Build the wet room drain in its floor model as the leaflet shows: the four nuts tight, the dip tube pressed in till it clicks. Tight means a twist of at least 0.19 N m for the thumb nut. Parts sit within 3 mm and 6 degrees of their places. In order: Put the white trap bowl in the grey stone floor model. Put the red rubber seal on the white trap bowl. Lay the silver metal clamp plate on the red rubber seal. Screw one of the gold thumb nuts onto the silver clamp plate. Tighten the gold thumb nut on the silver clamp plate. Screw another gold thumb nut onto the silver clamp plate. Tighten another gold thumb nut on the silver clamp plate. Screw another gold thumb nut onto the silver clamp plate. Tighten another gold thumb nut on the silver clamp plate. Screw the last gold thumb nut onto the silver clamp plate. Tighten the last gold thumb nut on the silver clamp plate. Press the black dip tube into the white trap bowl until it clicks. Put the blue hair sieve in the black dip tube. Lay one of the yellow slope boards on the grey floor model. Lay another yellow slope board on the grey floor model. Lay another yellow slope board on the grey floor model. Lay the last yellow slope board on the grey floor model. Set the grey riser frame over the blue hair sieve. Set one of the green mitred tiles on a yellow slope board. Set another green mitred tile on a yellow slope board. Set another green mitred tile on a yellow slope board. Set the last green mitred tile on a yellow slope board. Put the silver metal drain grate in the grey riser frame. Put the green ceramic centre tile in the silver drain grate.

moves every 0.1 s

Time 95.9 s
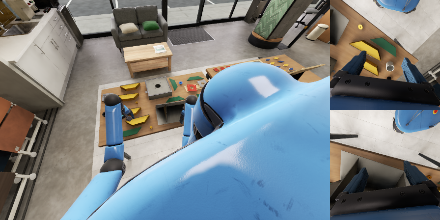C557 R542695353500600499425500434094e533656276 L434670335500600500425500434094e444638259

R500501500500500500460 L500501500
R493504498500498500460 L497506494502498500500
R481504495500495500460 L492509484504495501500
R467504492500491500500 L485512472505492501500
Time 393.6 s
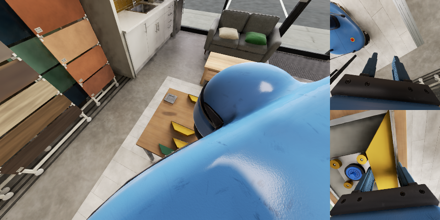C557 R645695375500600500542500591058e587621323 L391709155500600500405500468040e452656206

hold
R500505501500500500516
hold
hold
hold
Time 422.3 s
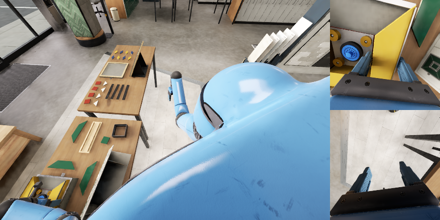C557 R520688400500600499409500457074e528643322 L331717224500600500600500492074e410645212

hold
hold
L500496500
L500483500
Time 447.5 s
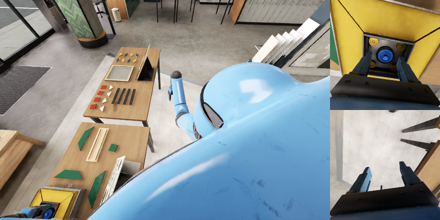C557 R519687400500600499409500457074e528643322 L331713210499600500492500400066e411646207

hold
L500500500
L500492500
L500487500500500500506
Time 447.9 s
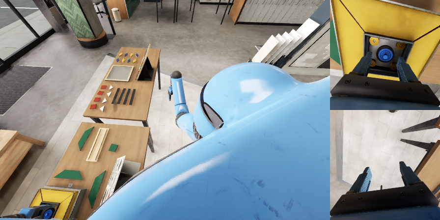C557 R520687400500600499409500457074e528643322 L331710210499600500492500400066e411646207

L501486499
L501491499
hold
L500503500
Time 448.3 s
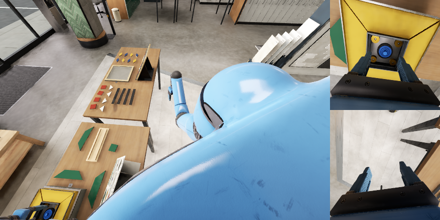C557 R519687400500600499409500457074e528643322 L331705209499600500492500400072e411646207

hold
hold
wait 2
B498501500
B494503499
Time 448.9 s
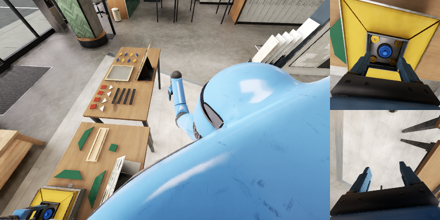C557 R520687400500600499409500457074e528643322 L331705209499600500492500400072e412646206

B488506498
R501502498 B482509497
B476512496
B470515495
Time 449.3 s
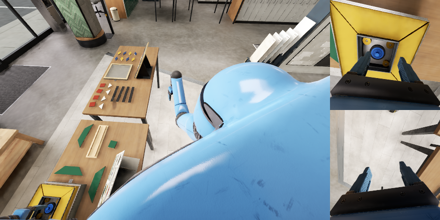C557 R520687399500600499409500457074e527643323 L331705209499600500492500400072e411646207

B465518494
B460521493
B456523492
B453525491
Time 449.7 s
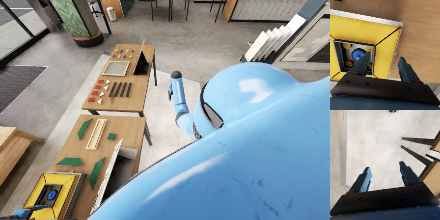C557 R520687400500600499409500457074e527643324 L331705209499600500492500400072e411646209

B451526491
B449527491
B446527491
B446528491
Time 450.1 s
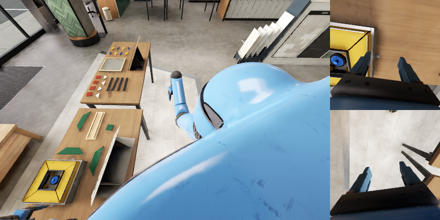C557 R520687400500600499409500457074e527643325 L331705209499600500492500400072e411646210

B446528491
B447528490
B448526491
B451525491
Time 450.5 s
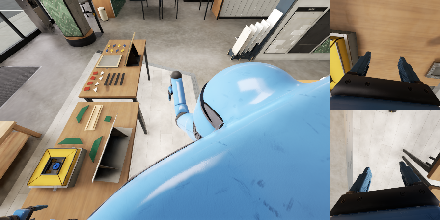C557 R520687400500600499409500457074e527643326 L331705210499600500492500400072e411646210

B454524492
B458522492
B462520493
B467517494
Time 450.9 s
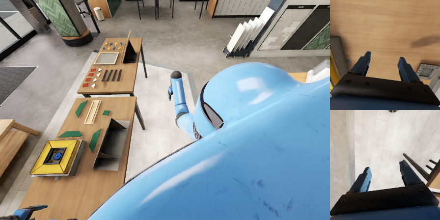C557 R519687400500600499409500457074e527643325 L331705210499600500492500400072e411646209

B471515495
B477512496
B483509497
B490505499
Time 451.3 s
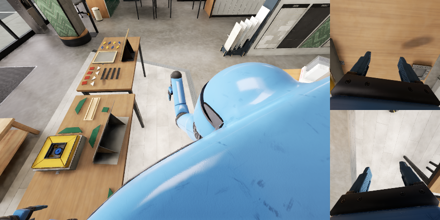C557 R519686400500600499409500457074e527643324 L331705210499600501492500400072e411647208

B495502499
B496502498
B492504496
B485508494
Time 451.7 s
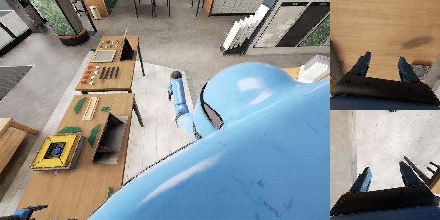C557 R520687399500600499409500457074e528643320 L331705209499600500492500400072e412646205

B478511491
B471514488
B466517486
B461520483
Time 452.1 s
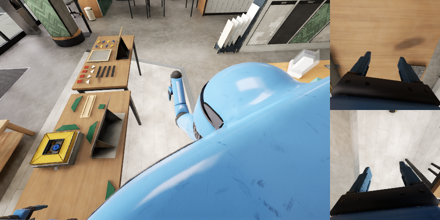C557 R519687400500600499409500457074e526643325 L331705209499600500492500400072e411646209

B457522481
B454524480
B451526478
B449527477
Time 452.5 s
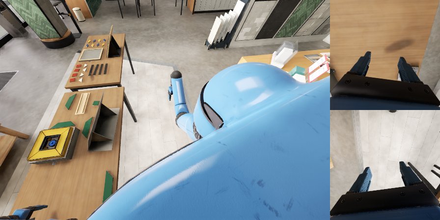C557 R520687399500600499409500457074e526643325 L331705209499600500492500400072e411646208

B447527477
B446528477
B446528476
B447527477
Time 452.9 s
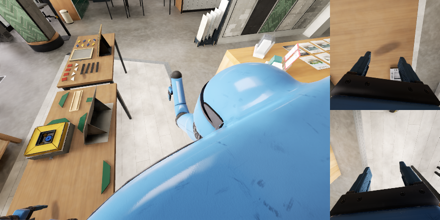C557 R519687400500600499409500457074e526643326 L331705210499600500492500400072e410646209

B449526478
B452525479
B456523480
B460521482
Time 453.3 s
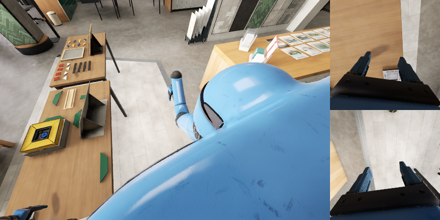C557 R519687400500600499409500457074e526643325 L331705210499600500492500400072e411646209

B464518484
B469515487
B475512490
B482509492
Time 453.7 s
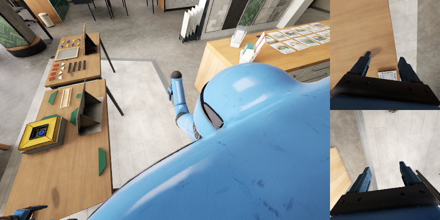C557 R519687400500600499409500457074e527643324 L331705210499600500492500400072e411647208

B488506494
hold
B498503498
B497506493
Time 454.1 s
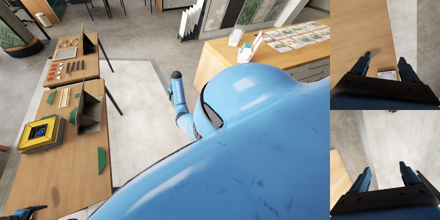C557 R519687400500600499409499457074e528643322 L331705209499600500492500400072e412646206

B494511487
B492517482
B489522476
B486526471
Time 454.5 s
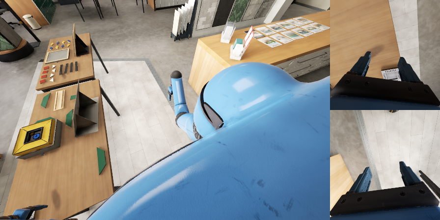C557 R519687400500600499409499457074e527643324 L331705209499600500492500400072e412646207

B485531467
B484535462
B482537458
B480540455
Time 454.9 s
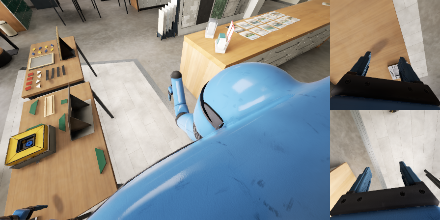C557 R520687400500600499409500457074e527643324 L331705209499600500492500400072e413646207

B480543453
B479545451
B478546450
B478546449
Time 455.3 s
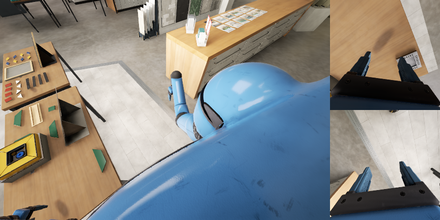C557 R519687400500600499409499457074e527643325 L331705210499600500492500400072e413646208

B479546449
B480545451
B480543452
B481541454
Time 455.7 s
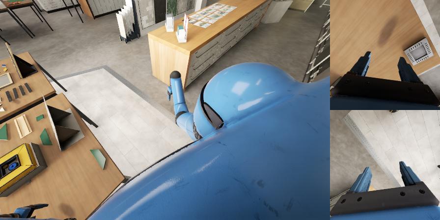C556 R516686403499600500409499458074e522643329 L328705213498600501492501400072e405646213

B482538457
B484536461
B485532465
B486528469
